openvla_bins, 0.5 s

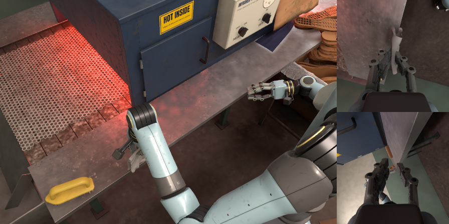R 349 -78 1154, -97 14 19, 23 78 58, 20. L -103 133 916, -14 52 84, 74 62 -26, 3. Camera 934, 0 -59 -81

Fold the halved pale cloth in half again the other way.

128 128 128 128 128 128 48 144 161 153 111 161 144 14
